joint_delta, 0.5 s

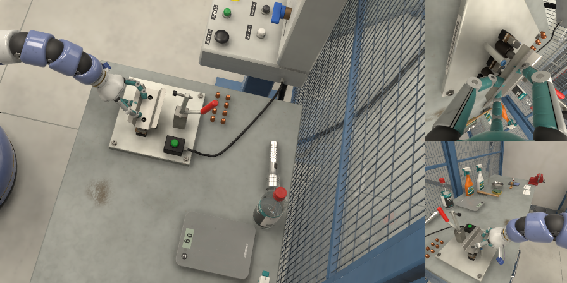R joints -4 8 -29 23 -61 -25 2, 833 69 85, 66 -1 -75, 75 -1 66, 42, tips 0 10 134, 32 22 150, -32 22 150. Torso joints 657. Camera 1050 -750 1769, 2 41 -91, 98 19 11

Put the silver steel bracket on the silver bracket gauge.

R508497503496508506508501t500511490i499491499m501491499
